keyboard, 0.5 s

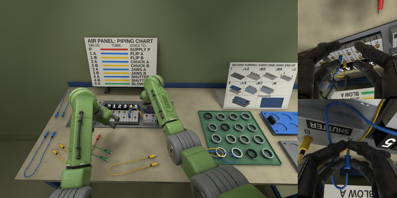R -7 659 622, -12 90 43, -96 0 -26, 0, tips 19 -7 146, 18 5 146, -18 11 146, -18 -12 147. L -189 596 420, 15 94 31, -91 0 42, 22, tips 18 19 147, 18 -19 146, -18 -19 146, -18 19 146. Base. Head 0 46. Camera 744, 0 72 70, 100 0 0

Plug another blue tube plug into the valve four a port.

R> d1 f8
